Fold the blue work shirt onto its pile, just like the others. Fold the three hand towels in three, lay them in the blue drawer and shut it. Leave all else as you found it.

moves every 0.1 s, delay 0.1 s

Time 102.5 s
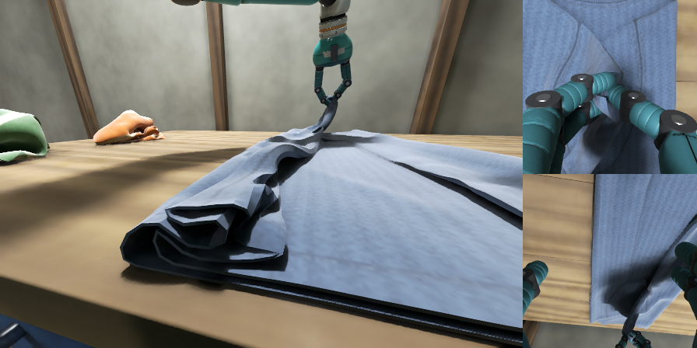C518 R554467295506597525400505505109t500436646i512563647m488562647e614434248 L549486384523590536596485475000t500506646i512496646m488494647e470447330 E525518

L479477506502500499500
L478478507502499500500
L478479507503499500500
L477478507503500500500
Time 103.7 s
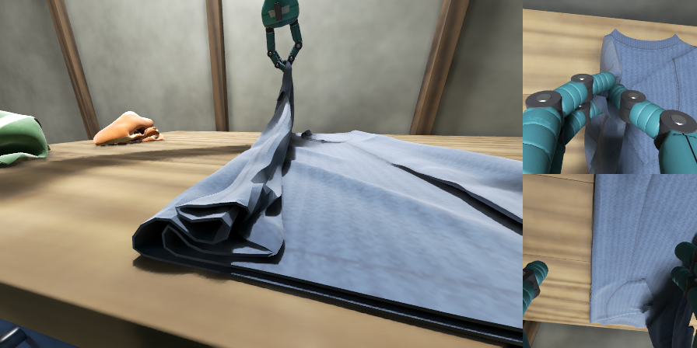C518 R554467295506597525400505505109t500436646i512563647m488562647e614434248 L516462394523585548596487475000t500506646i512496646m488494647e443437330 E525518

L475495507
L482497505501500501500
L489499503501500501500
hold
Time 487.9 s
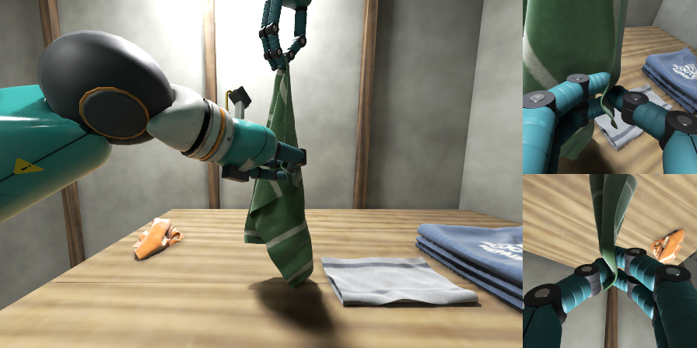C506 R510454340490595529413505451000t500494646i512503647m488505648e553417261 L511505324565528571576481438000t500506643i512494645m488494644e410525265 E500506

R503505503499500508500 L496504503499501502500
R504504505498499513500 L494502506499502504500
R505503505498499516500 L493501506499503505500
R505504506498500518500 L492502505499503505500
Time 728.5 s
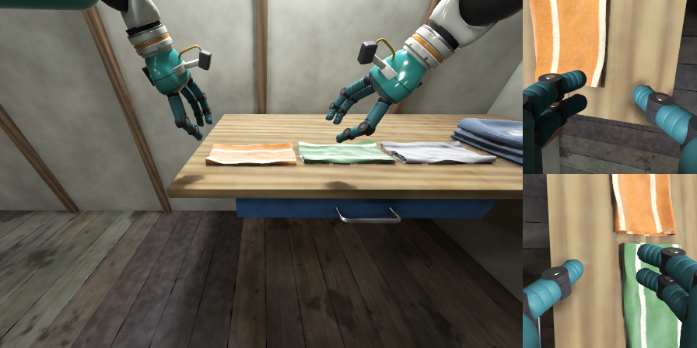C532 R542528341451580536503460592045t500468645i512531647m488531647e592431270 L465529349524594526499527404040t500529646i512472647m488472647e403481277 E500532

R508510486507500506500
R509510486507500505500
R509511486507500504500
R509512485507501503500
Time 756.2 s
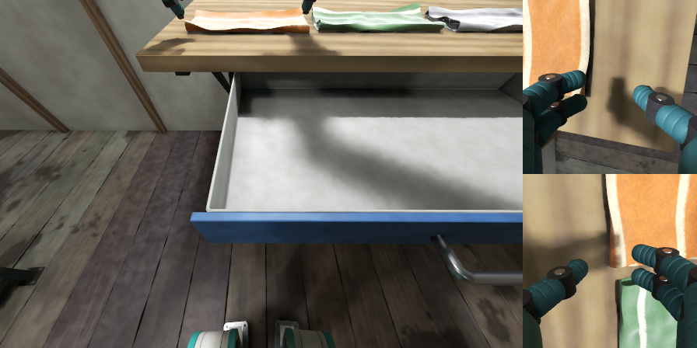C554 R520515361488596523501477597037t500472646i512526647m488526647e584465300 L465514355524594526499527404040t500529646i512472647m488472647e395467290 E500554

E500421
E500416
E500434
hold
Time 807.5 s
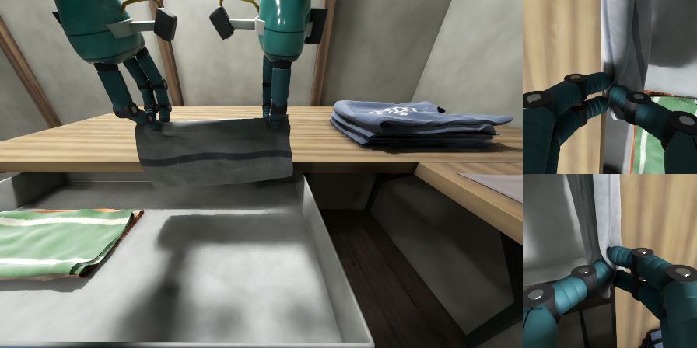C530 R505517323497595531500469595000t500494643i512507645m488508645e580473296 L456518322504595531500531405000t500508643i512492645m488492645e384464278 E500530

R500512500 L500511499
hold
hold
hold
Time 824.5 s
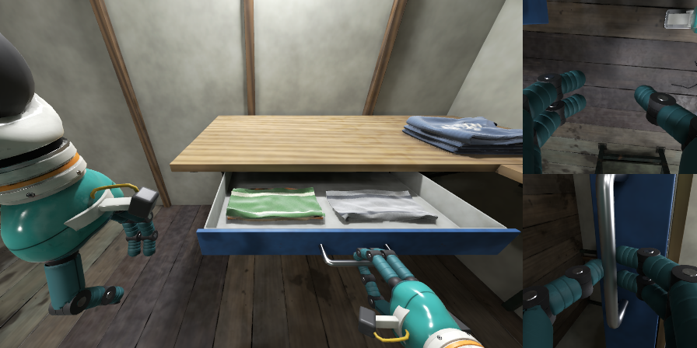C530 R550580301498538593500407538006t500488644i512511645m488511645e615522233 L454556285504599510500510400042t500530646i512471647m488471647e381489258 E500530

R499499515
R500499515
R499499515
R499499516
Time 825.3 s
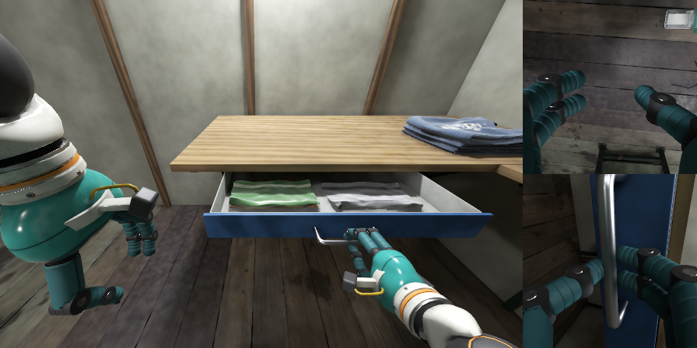C530 R550580313498538593500407538005t500488644i512511645m488511645e613521238 L454556285504599510500510400042t500530646i512471647m488471647e381489258 E500530

R499499516
R499499516
R499499515
R499499515
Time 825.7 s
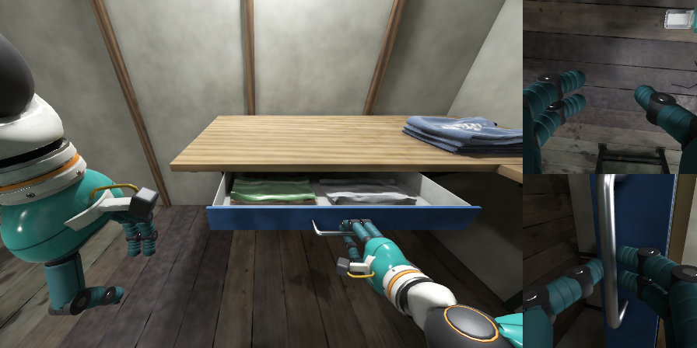C530 R550580319498538593500407538005t500488644i512511645m488511645e611521240 L454556285504599510500510400042t500530646i512471647m488471647e381489258 E500530

R499499514
R499499513
R499499510
R499499508
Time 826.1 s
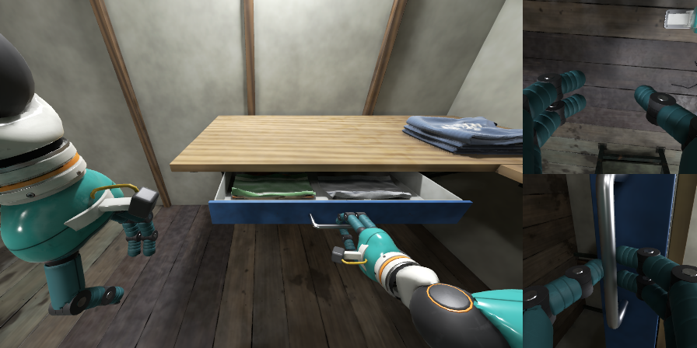C530 R550580324498537593500407538005t500488644i512511645m488511645e610521242 L454556285504599510500510400042t500530646i512471647m488471647e381489258 E500530

R499499505
hold
R499499502
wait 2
R499499503
R499499504
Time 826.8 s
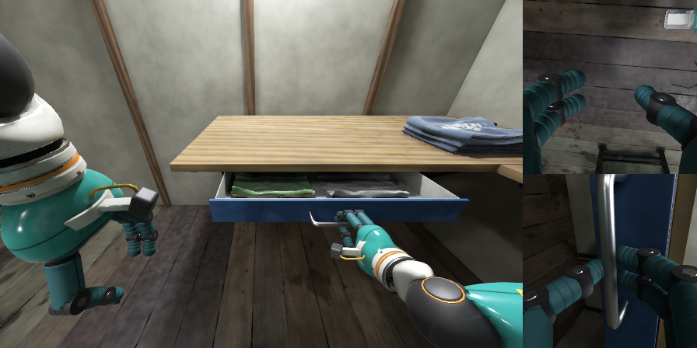C530 R550580326498538593500407538005t500488644i512511645m488511645e609521243 L454556285504599510500510400042t500530646i512471647m488471647e381489258 E500530

R499499507
R499499509
R499499512
R499499514
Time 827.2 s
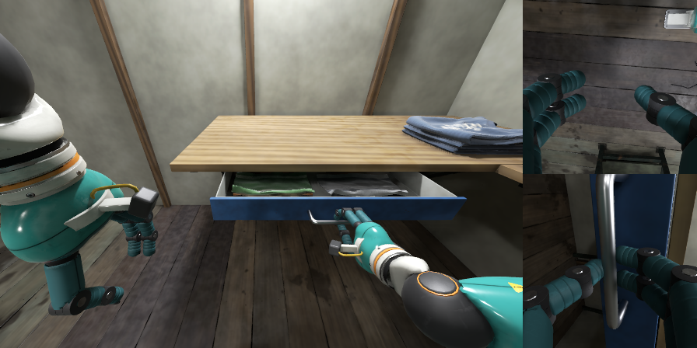C530 R550580328498537593500407537005t500488644i512511645m488511645e609521244 L454556285504599510500510400042t500530646i512471647m488471647e381489258 E500530

R499499515
R499499515
R499499515
R499499515
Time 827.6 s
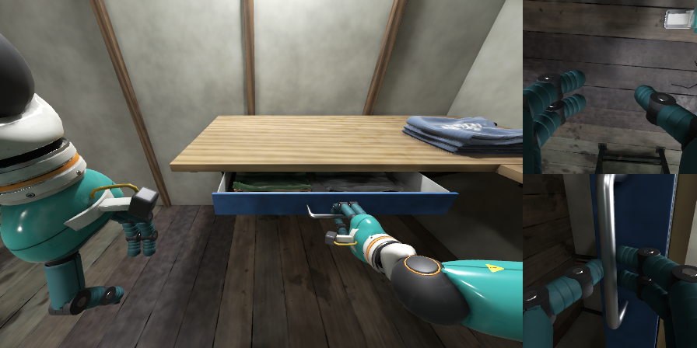C530 R550580333498537593500407537005t500488644i512511645m488511645e607520246 L454556285504599510500510400042t500530646i512471647m488471647e381489258 E500530

R498499515
R498499515
R499499515
R499499515
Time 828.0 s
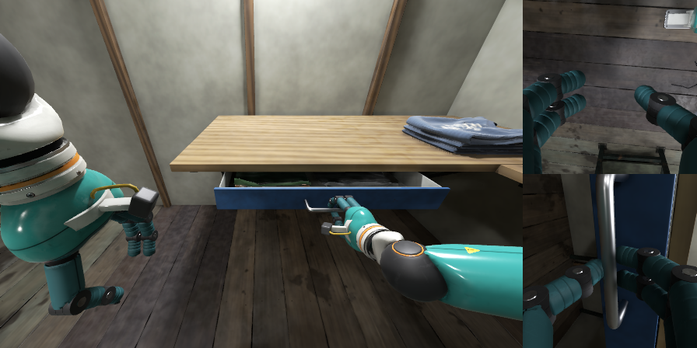C530 R550580339498537593500407537005t500488644i512511645m488511645e604520249 L454556285504599510500510400042t500530646i512471647m488471647e381489258 E500530

R498499515
R498499515
R498499516
R498499516
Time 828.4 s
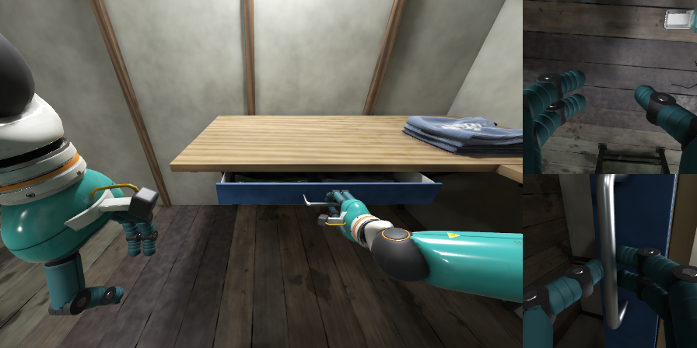C530 R550580345498537593500407537005t500488644i512511645m488511645e602520251 L454556285504599510500510400042t500530646i512471647m488471647e381489258 E500530

R498499515
R498498515
R498498515
R498499515
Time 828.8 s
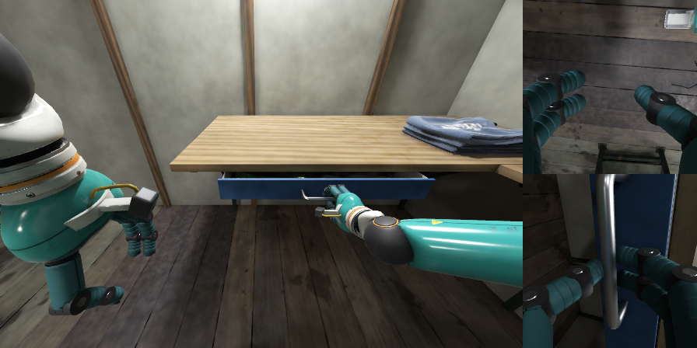C530 R550580351498538593500407538005t500488644i512511645m488511645e599520254 L454556285504599510500510400042t500530646i512471647m488471647e381489258 E500530

R498499514
R498499512
R498499510
R498499508
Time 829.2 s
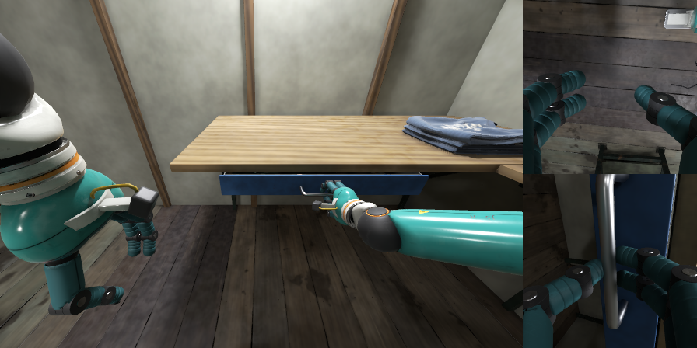C530 R550580357498537593500407537005t500488644i512511645m488511645e596520256 L454556285504599510500510400042t500530646i512471647m488471647e381489258 E500530

R498499506
hold
hold
hold
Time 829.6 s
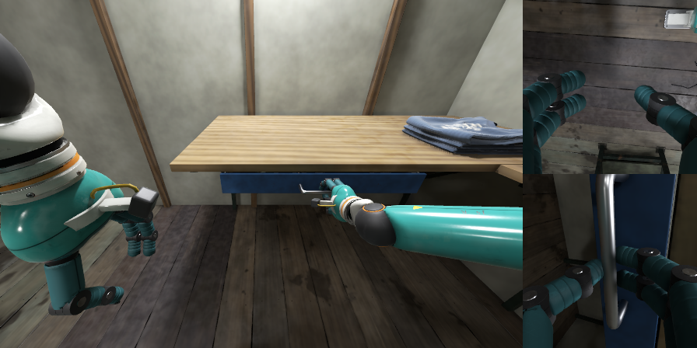C530 R550580359498537593500407537005t500488644i512511645m488511645e594520257 L454556285504599510500510400042t500530646i512471647m488471647e381489258 E500530

R498499502
R498499503
R498498504
R498499505
R498499505
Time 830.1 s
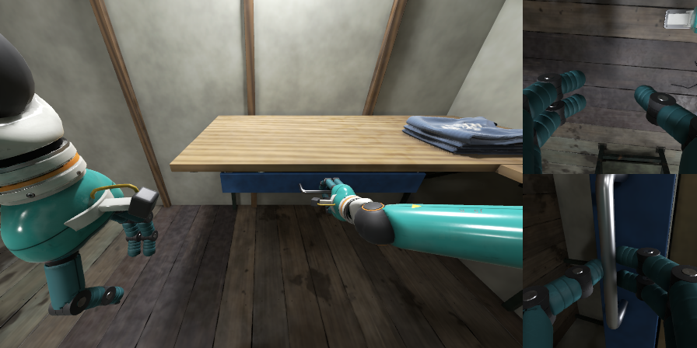C530 R550580360498538593500407538005t500488644i512511645m488511645e594520257 L454556285504599510500510400042t500530646i512471647m488471647e381489258 E500530

R498499505
R498499505
R498499505
R498499504
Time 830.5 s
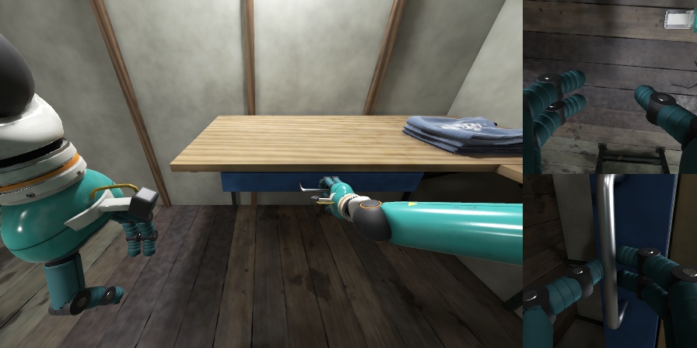C530 R550580362498537593500407537005t500488644i512511645m488511645e593520258 L454556285504599510500510400042t500530646i512471647m488471647e381489258 E500530

R498499504
R498499504
R498499505
R498499505
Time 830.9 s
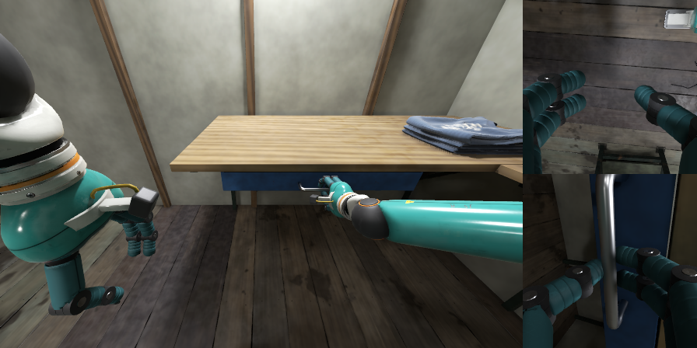C530 R550580363498537593500407537005t500488644i512511645m488511645e592520259 L454556285504599510500510400042t500530646i512471647m488471647e381489258 E500530

R498499505
R498499504
R498499504
R498499504
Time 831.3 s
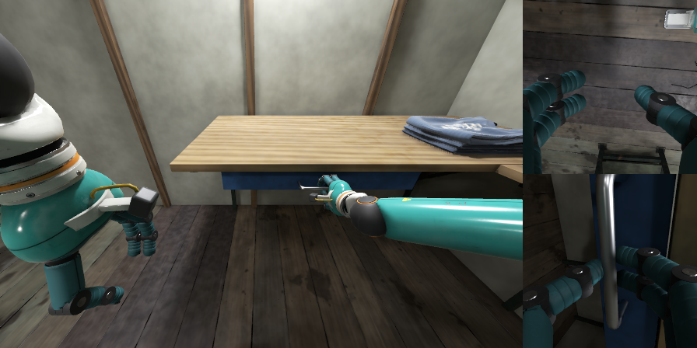C530 R550580364498537593500407537005t500488644i512511645m488511645e591520259 L454556285504599510500510400042t500530646i512471647m488471647e381489258 E500530

R498499505
R498499505
R498498505
R500500500t500520490i500488495
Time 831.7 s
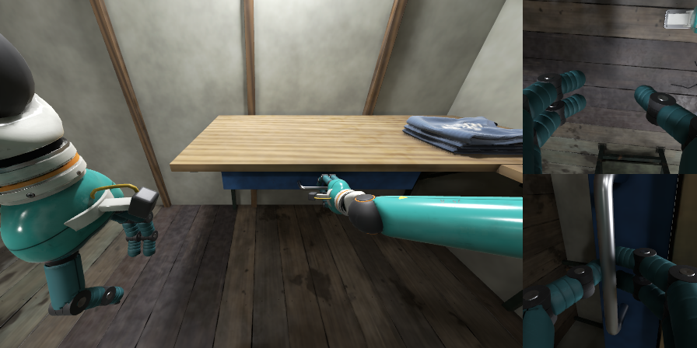C530 R550580366498538593500407538000t500492643i512506643m488506643e589520260 L454556285504599509500509400042t500530646i512471647m488471647e381489258 E500530

R500496498i500493498m500494498
hold
Rt500517491m500494498
Ri500493497
Rt500518490m500494498
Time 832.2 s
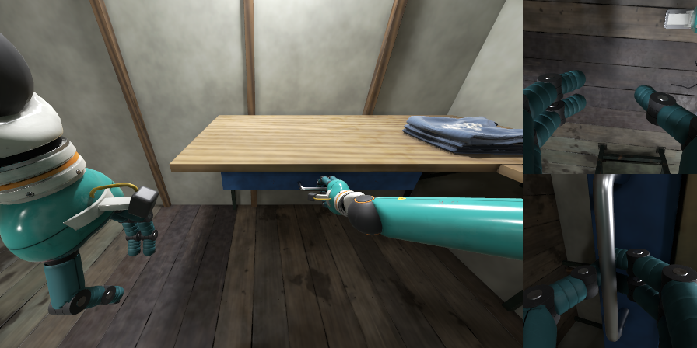C530 R550581366498538593500407538000t500494643i512502643m488502643e589520260 L454556285504599510500510400042t500530646i512471647m488471647e381489258 E500530

R500499499t500519490
Rm500492496
Ri500491496
Rm500491496
hold
Rt500510495i500495498m500495498
Rt500501500i500500499m500500499
Rt500499500i500502500m500502500
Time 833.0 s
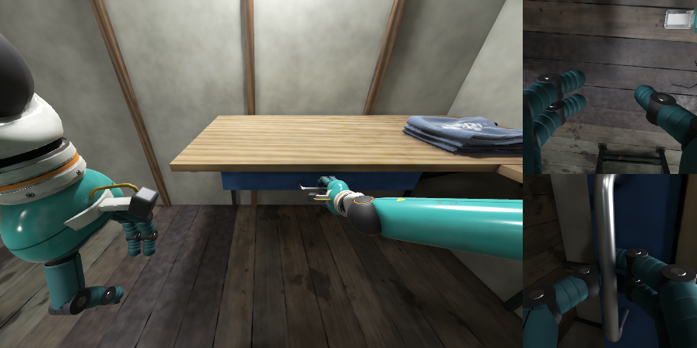C530 R550581366498537593500407537000t500494643i512501643m488501643e589520260 L454556285504599510500510400042t500530646i512471647m488471647e381489258 E500530

Rt500498499i500503500m500503500
Rt500498499i500504500m500504500
Rt500494499i500509501m500509501
Rt500483501i500519503m500519503
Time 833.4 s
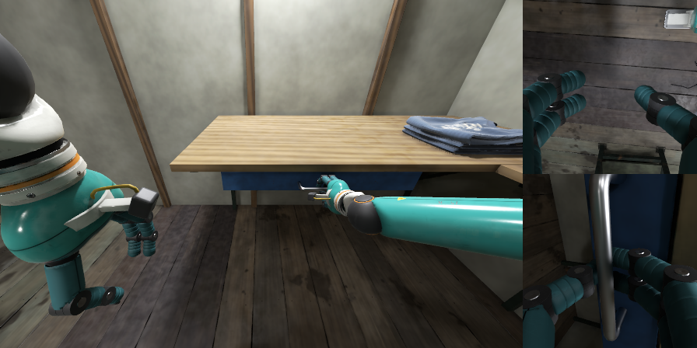C530 R550580366498537593500407537000t500490644i512504643m488504643e589520260 L454557285504599510500510400042t500530646i512471647m488471647e381489258 E500530

Rt500481501i500518503m500518503
Rt500488501i500514502m500514502
Rt500496501
Rm500504501
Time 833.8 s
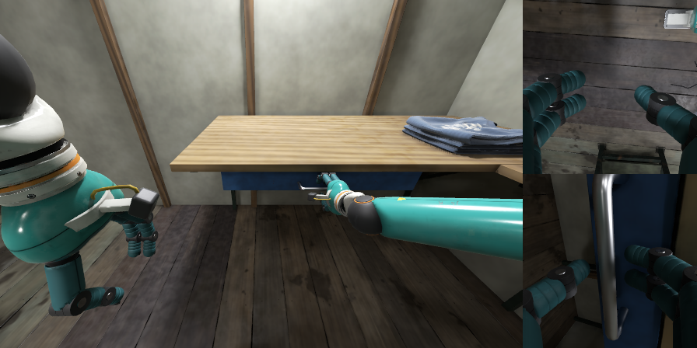C530 R550581366498537593500407537032t500472645i512522646m488522646e589520260 L454557285504599509500509400042t500530646i512471647m488471647e381489258 E500530

Ri500502500
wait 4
R500499501
hold
hold
hold
R500494491t500499500i500502500m500502500
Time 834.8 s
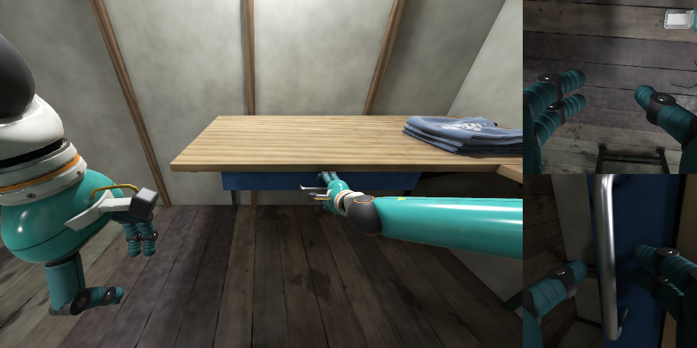C530 R550581366498537593500407537036t500473646i512526646m488525647e589520260 L454556285504599509500510400042t500530646i512471647m488471647e381489258 E500530

R499488482500501499500t500497500i500504500m500504500
R500488478
R499490478501501500500t500497500i500504500m500504500
R500491478t500497500e516498491
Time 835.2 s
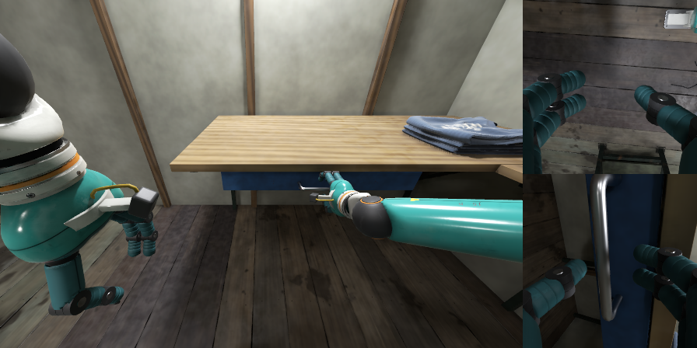C530 R549577360499538593500407538041t500470646i512528646m488528647e595519257 L454556285504599510500510400042t500530646i512471647m488471647e381489258 E500530

R500491480t500498500
R500494488501500499500
hold
R500501500500500500500
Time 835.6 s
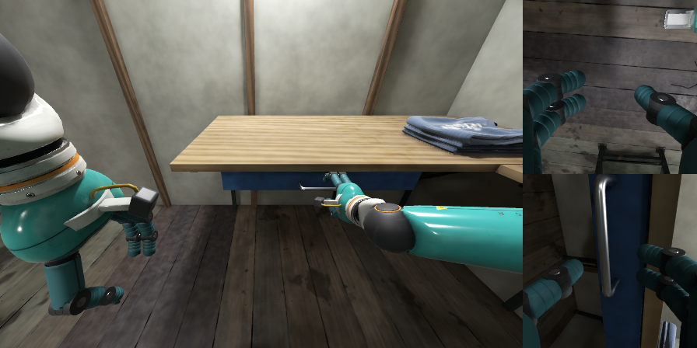C530 R549573352500536593500407536045t500468646i512531646m488531647e601519254 L454556285504599510500510400042t500530646i512471647m488471647e381489258 E500530

R500500500
hold
R500501500t500505500i500496500m500496500
R500505503502500500500m500495500
R500509505503500500500t500509500i500492500m500491500
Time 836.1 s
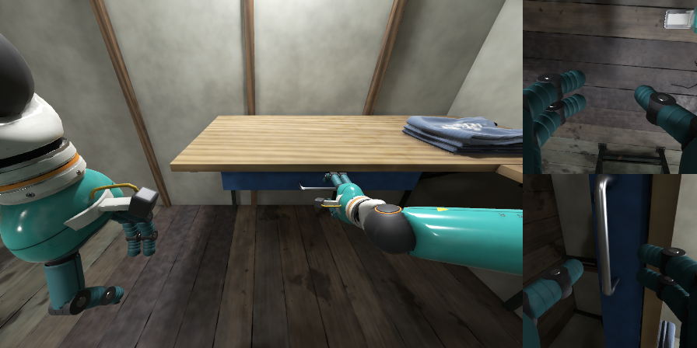C530 R549574352500536593500407536044t500469646i512530646m488530647e601519254 L454556285504599510500510400042t500530646i512471647m488471647e381489258 E500530

R501510507504500500500t500513500i500488500m500488500
R501508509504500500500t500506500i500496500m500495500
R500506509t500506500i500495500m500494500
R500504509t500506500i500495500m500494500
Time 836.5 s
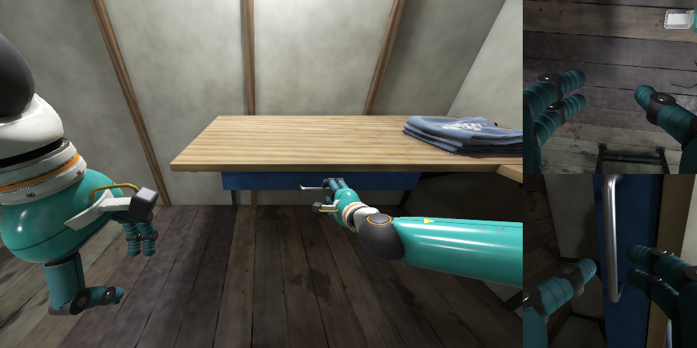C530 R550577355500531595500405531022t500481646i512521646m488520647e596522253 L454556285504599510500510400042t500530646i512471647m488471647e381489258 E500530

R500502507i500495500
Rt500506500i500495500m500494500
Rt500504500i500495500m500494500
Ri500495500
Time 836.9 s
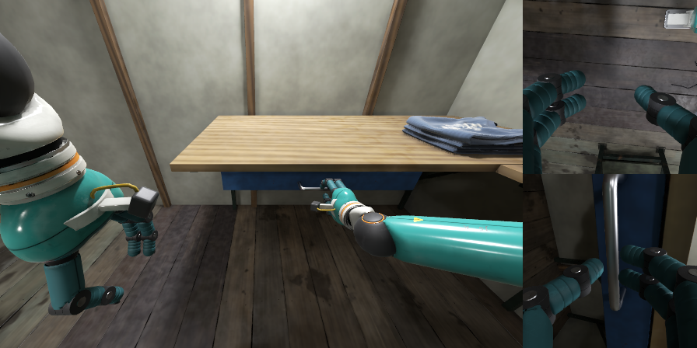C530 R550579357500531595500405531012t500486646i512516646m488514647e594523254 L454556285504599510500510400042t500530646i512471647m488471647e381489258 E500530

Ri500495500
R500500501t500503499i500499500m500498499
R500500502t500501500i500498500m500499500
R500500502i500498500
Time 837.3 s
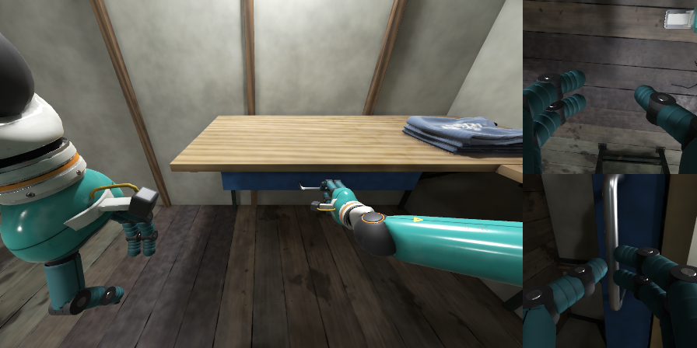C530 R550579357500531595500405531004t500489646i512511647m488510647e594523254 L454556285504599510500510400042t500530646i512471647m488471647e381489258 E500530

R500500502
R500500502
R500500502
R500500502
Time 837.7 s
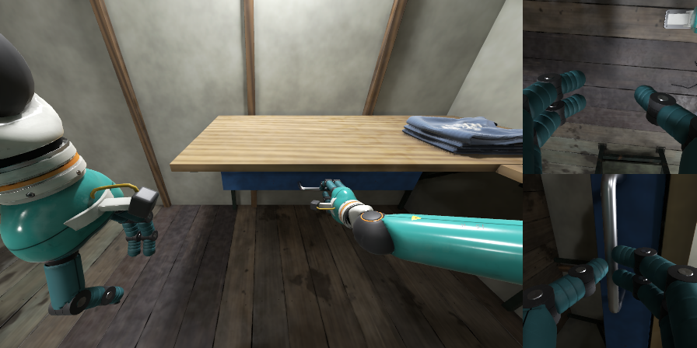C530 R550579358500531595500405531002t500490646i512510647m488509647e594523255 L454556285504599510500510400042t500530646i512471647m488471647e381489258 E500530

R500500502
R500500502
R500500502
R500500503
